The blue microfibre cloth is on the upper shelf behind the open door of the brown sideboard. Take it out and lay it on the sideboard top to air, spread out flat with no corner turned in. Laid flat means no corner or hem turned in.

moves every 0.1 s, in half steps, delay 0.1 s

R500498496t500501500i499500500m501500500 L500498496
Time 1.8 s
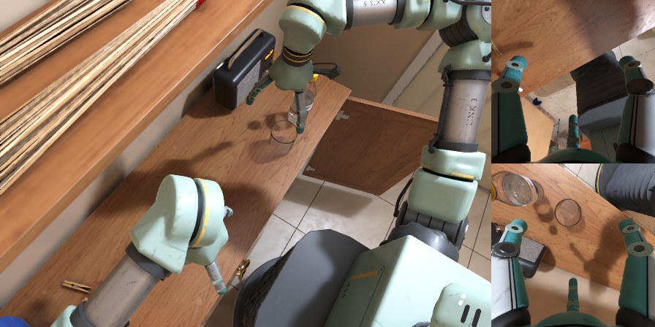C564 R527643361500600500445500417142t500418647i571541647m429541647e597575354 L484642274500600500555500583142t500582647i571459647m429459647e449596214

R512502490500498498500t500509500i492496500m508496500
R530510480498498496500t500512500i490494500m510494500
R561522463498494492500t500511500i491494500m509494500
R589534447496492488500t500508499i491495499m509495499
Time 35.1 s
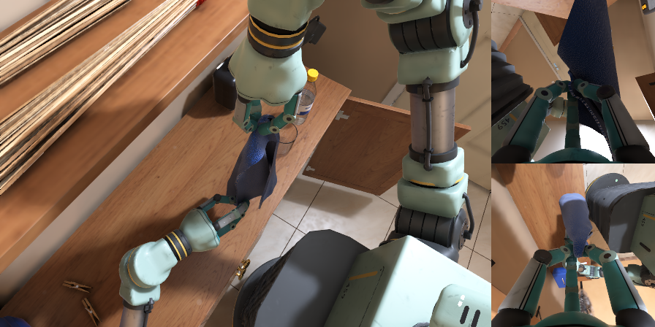C564 R506592312496600497528498404000t500495647i506511646m493500646e565564340 L502660300578518560439500579000t500509648i504494648m493495648e451674200

R520536500502504496500 L457460409484486520500
R524542500504504496500 L451452393482486522500
R526544502504504496500 L448450387480484524500
R526546502504504496500 L451444389478484524500
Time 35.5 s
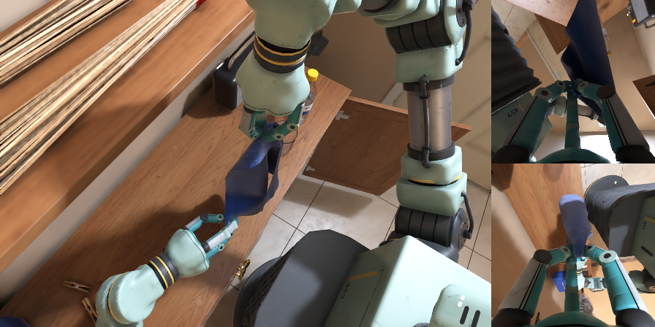C564 R509599312498600498526499403000t500495647i506511646m493500646e567568344 L493653285570533564433500574000t500509648i504494648m494494648e445661183

R526546504 L455438397478484522500
R526546504502504496500 L461426409474482520500
R526546504502504498500 L467416422470480518500
R526546506 L475402436468478516500
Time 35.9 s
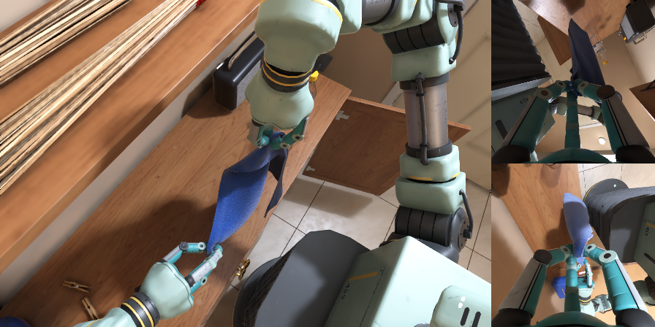C564 R512606313500600500524500403000t500495647i506511646m493500646e568571348 L487645271560547564427501568000t500509648i504494648m494494648e444650171

R526546506500504500500 L483392446466476514500
R526546508500506500500 L487386454464474514500
R526544508 L491384458464474512500
R524540508500504500500 L492392464466476512500
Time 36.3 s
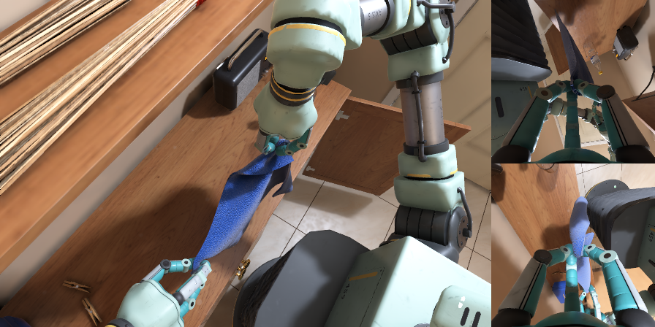C564 R516614314500600500521500402000t500495647i506511646m493500646e570578354 L482627261546565561417508555000t500509648i504494648m494494648e443627168

R522534506 L494406468472480510500
R518528504500502500500 L496424474478484508500
R514520502 L496442480484488506500
R508512500500502500500 L498464488
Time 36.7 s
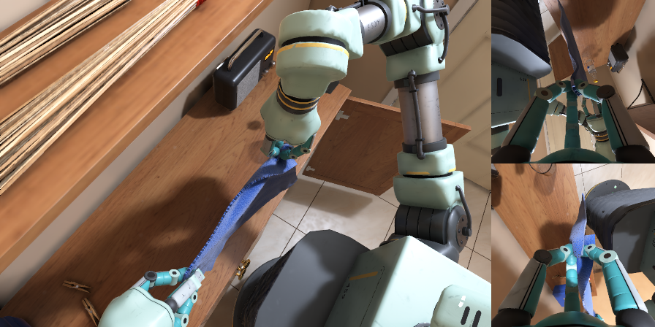C564 R519619315500600500520500402000t500495647i506511646m493500646e571581356 L481615257538574556412510546000t500509648i504494648m494494648e444615170

L500480494494496502500
hold
hold
hold
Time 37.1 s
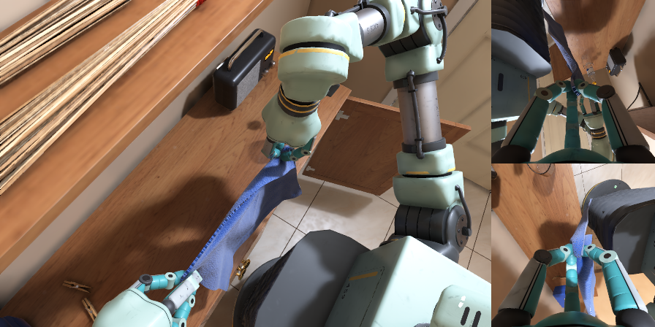C564 R519620315500600500520500402000t500495647i506511646m493500646e572582357 L481612256536577554411511543000t500509648i504494648m494494648e444610172

hold
hold
hold
hold
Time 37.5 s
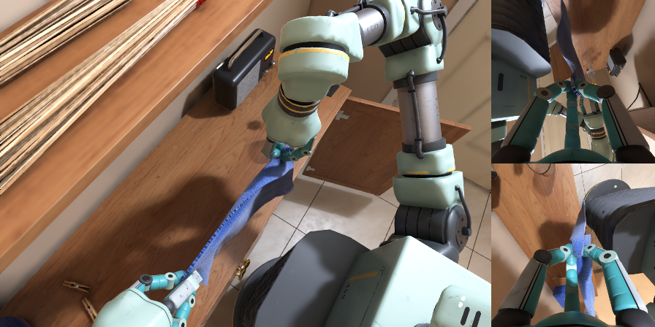C564 R519620315500600500520500402000t500495647i506511646m493500646e572582357 L481612256536577553411511543000t500509648i504494648m494494648e444610172

hold
hold
hold
hold
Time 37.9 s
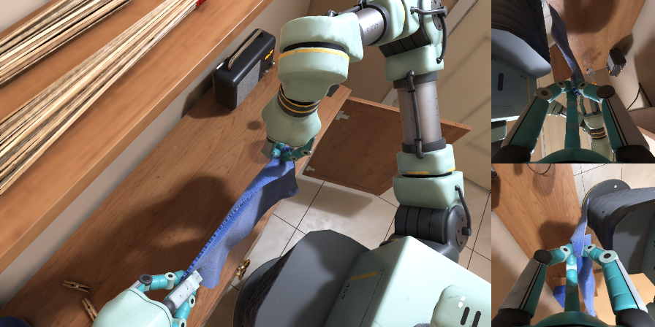C564 R519620315500600500520500402000t500495647i506511646m493500646e572582357 L481612256536577553411511543000t500509648i504494648m494494648e444610172

hold
hold
hold
hold
